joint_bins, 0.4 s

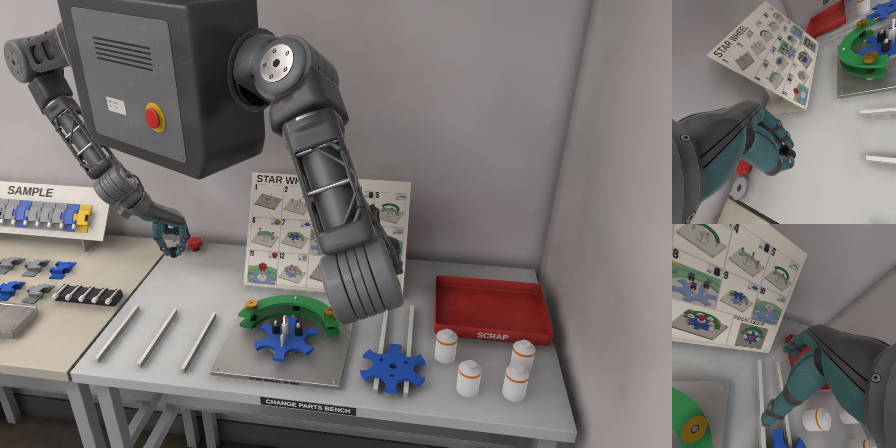R joints -36 42 -19 131 -10 -54 52, 299 -240 142, 1 0 -100, 100 -3 1, 96, tips 15 -9 124, 23 103 125, 6 104 125, -10 40 66. L joints 6 82 -95 129 -52 -42 102, 132 266 108, 0 0 -100, -89 45 0, 10, tips 15 -33 124, 24 -57 126, 7 -58 126, -10 -41 58. Torso joints 638. Base. Camera -622 -822 860, 70 53 -48, 60 -80 0

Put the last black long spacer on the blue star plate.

128 128 128 128 128 128 128 255 128 128 128 128 128 128 128 128 128 128 128 128 157 85 109 143 192 127 11 0 128 128 128 128 128 128 128 128 128 128 127 127 128 128 128 128
